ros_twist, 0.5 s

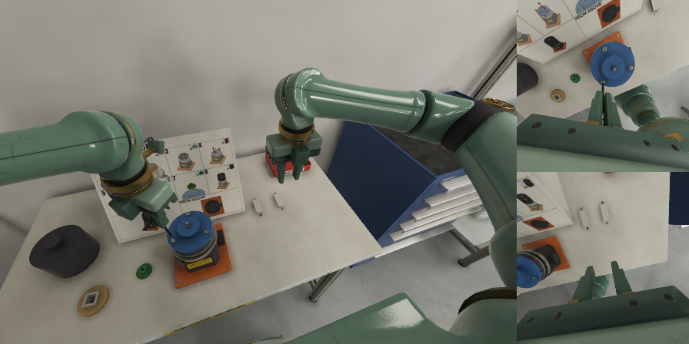R 422 -202 260, 0 0 -100, -2 -100 0, 30. L 393 104 254, 0 -1 -100, -64 -77 0, 4. Base. Camera 120 -25 629, 66 -21 -72, -31 -95 0

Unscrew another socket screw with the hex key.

right_twist: {linear: {x: 0.000, y: 0.000, z: 0.000}, angular: {x: 0.00, y: 0.00, z: 0.00}}
right_gripper: {position: 0.030}
left_twist: {linear: {x: 0.070, y: -0.037, z: 0.002}, angular: {x: 0.01, y: -0.02, z: -2.17}}
left_gripper: {position: 0.000}
cmd_vel: {linear: {x: 0.000, y: 0.000}, angular: {z: 0.000}}
